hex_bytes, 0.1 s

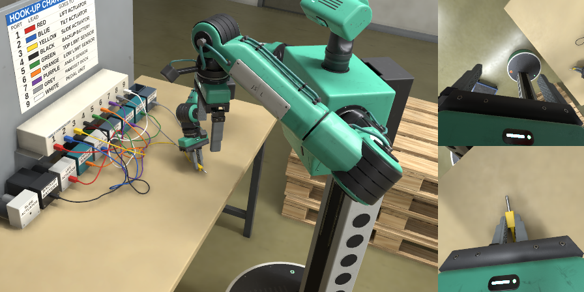R 10 1145 1564, 23 94 -26, -75 0 -67, 15. L 22 564 898, 0 100 0, -25 0 97, 110. Base. Camera 1968, 4 56 83, 100 -8 0

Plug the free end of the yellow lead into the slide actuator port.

8317FE771800800800FFF800800800800800800000800800800
